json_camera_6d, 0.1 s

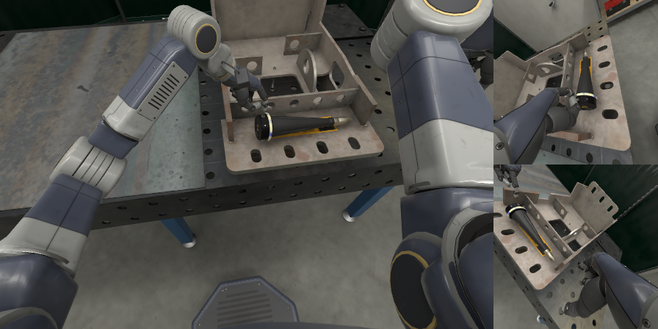R 450 -171 496, 0 55 83, -48 -73 48, 44, tips 15 7 125, 15 87 126, 7 43 74, -10 40 66, -22 39 59. L -9 -133 576, -9 62 78, -78 45 -45, 0, tips 33 -78 94, 29 -110 121, 5 -40 64, -10 -38 59, -22 -38 55. Head -9 56. Camera 641, 0 -55 -83
{"right": {"position": [0.450, -0.171, 0.496], "rotation": [-0.878, 0.400, -0.265, -0.479, -0.732, 0.484], "gripper": 0.044, "thumb": [0.015, 0.007, 0.125], "index": [0.015, 0.087, 0.126], "middle": [0.007, 0.043, 0.074], "ring": [-0.010, 0.040, 0.066], "little": [-0.022, 0.039, 0.059]}, "left": {"position": [-0.009, -0.133, 0.576], "rotation": [0.624, 0.649, -0.435, -0.775, 0.447, -0.445], "gripper": 0.000, "thumb": [0.033, -0.078, 0.094], "index": [0.029, -0.110, 0.121], "middle": [0.005, -0.040, 0.064], "ring": [-0.010, -0.038, 0.059], "little": [-0.022, -0.038, 0.055]}, "head": [-0.154, 0.982]}

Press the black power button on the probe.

{"right": {"position": [0.450, -0.171, 0.496], "rotation": [-0.878, 0.400, -0.265, -0.479, -0.732, 0.484], "gripper": 0.071, "thumb": [0.015, -0.012, 0.123], "index": [0.015, 0.106, 0.124], "middle": [0.007, 0.043, 0.074], "ring": [-0.010, 0.040, 0.066], "little": [-0.021, 0.039, 0.059]}, "left": {"position": [-0.012, -0.138, 0.564], "rotation": [0.624, 0.651, -0.432, -0.778, 0.466, -0.422], "gripper": 0.000, "thumb": [0.033, -0.078, 0.094], "index": [0.029, -0.109, 0.121], "middle": [0.006, -0.040, 0.064], "ring": [-0.010, -0.038, 0.058], "little": [-0.022, -0.037, 0.055]}, "head": [-0.154, 0.982]}
